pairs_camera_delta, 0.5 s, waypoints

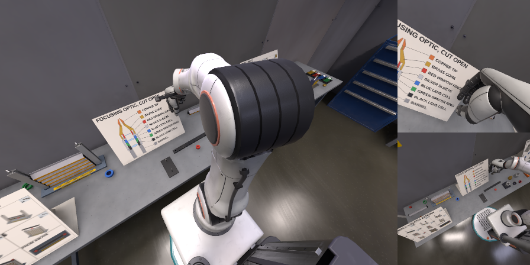R -131 -121 803, -1 61 79, -45 -71 54, 12, tips 21 50 177, 34 83 178, 9 83 178, -14 57 94, -30 55 85. Base. Head -34 52. Camera 778, 0 -62 -79

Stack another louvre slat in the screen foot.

position x=+125 y=-79 z=+121 rotation rx=+6.8 ry=-3.1 rz=+0.6 grip=-1 thumb thumb_x=+0 thumb_y=+0 thumb_z=+0 index index_x=-1 index_y=+0 index_z=+0 middle middle_x=+0 middle_y=-1 middle_z=+0 ring ring_x=+0 ring_y=+0 ring_z=+0 little little_x=+1 little_y=+0 little_z=+0 | base forward=+0 left=+0 turn_left=+0.0
